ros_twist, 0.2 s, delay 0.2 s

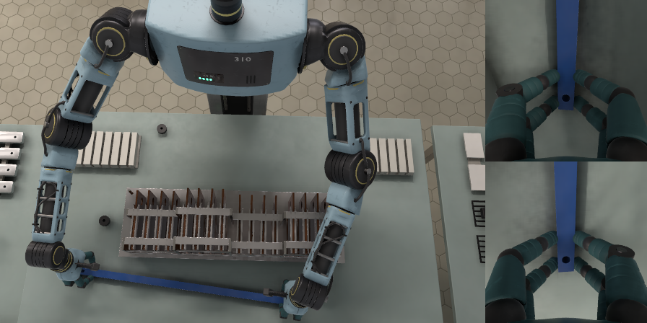R 555 -392 20, 13 9 -99, 99 -7 12, 13, tips 19 -15 130, 19 14 131, -19 14 131, -19 -16 131. L 596 194 21, 12 -11 -99, -99 7 -12, 13, tips 19 15 130, 19 -15 130, -19 -14 130, -19 15 130. Base. Camera 587 71 1243, -31 -3 -95, -7 100 -1

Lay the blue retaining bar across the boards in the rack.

right_twist: {linear: {x: 0.001, y: -0.003, z: 0.148}, angular: {x: 0.00, y: 0.00, z: 0.00}}
right_gripper: {position: 0.000}
right_thumb: {thumb_x: 0.000, thumb_y: 0.000, thumb_z: 0.000}
right_index: {index_x: 0.000, index_y: 0.000, index_z: 0.000}
right_middle: {middle_x: 0.000, middle_y: 0.000, middle_z: 0.000}
right_ring: {ring_x: 0.000, ring_y: 0.000, ring_z: 0.000}
left_twist: {linear: {x: 0.003, y: 0.002, z: 0.145}, angular: {x: 0.00, y: 0.00, z: 0.00}}
left_gripper: {position: 0.000}
left_thumb: {thumb_x: 0.000, thumb_y: 0.000, thumb_z: 0.000}
left_index: {index_x: 0.000, index_y: 0.000, index_z: 0.000}
left_middle: {middle_x: 0.000, middle_y: 0.000, middle_z: 0.000}
left_ring: {ring_x: 0.000, ring_y: 0.000, ring_z: 0.000}
cmd_vel: {linear: {x: 0.000, y: 0.000}, angular: {z: 0.00}}
